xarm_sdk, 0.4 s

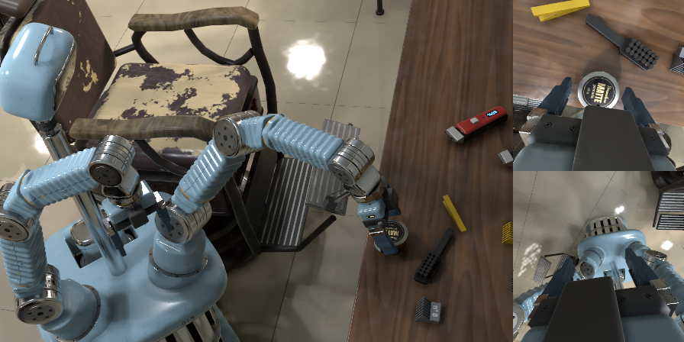R 307 60 173, 0 0 -100, 0 -100 0, 94. L 516 527 45, 22 25 -94, 74 -67 -1, 94. Camera 1297 -57 1283, -65 26 -72, 50 85 -15
right.set_servo_cartesian([307.1, 60.2, 173.0, 180.0, 0.0, 0.0])
right.set_gripper_position(850)
left.set_servo_cartesian([516.1, 526.8, 45.1, -179.5, -19.7, 47.5])
left.set_gripper_position(849)

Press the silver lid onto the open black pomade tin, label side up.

right.set_servo_cartesian([307.0, 60.0, 173.1, 180.1, -0.1, 0.0])
left.set_servo_cartesian([508.8, 518.8, 75.8, -179.5, -19.7, 47.6])
